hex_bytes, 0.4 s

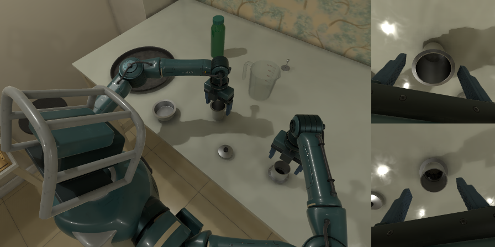R 267 713 336, 0 100 0, 74 0 -67, 80. L 73 743 617, 0 100 0, 74 0 -67, 92. Base. Camera 812, -7 81 58, 100 8 0

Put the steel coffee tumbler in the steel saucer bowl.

80080080080080080045D80A809808800800800745800800800
